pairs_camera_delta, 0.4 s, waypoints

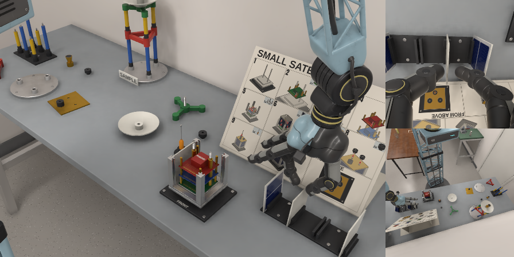R 247 118 949, -7 77 64, -74 -47 48, 16, tips 0 -21 176, 30 120 161, 0 18 178, -30 125 157. Base. Camera 774, 0 -81 -59

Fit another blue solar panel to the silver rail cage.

position x=+1 y=+18 z=+14 grip=-5 thumb thumb_x=+0 thumb_y=+3 thumb_z=-1 index index_x=+0 index_y=+3 index_z=-3 middle middle_x=+0 middle_y=-2 middle_z=+0 ring ring_x=+0 ring_y=+0 ring_z=+1 | base forward=+0 left=+0 turn_left=+0.0
